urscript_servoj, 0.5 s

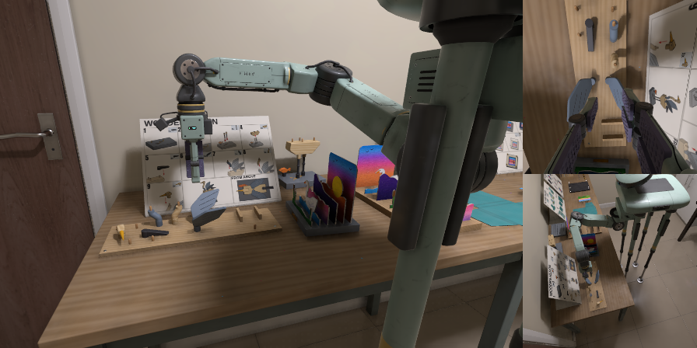R joints -6 112 -87 92 -68 92 7, 530 429 152, 0 0 -100, 100 4 0, 33. Torso joints 619. Base. Camera -156 398 364, 93 -19 -31, -20 -98 1
servoj([-0.1004, 1.9470, -1.5160, 1.6114, -1.1901, 1.6031, 0.1209])
rq_move(184)
set_torso([0.619])
set_base([0.000, 0.000, 0.0000])

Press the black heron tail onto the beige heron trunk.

servoj([-0.3936, 1.8649, -1.6408, 1.3924, -1.2691, 1.5438, 0.1781])
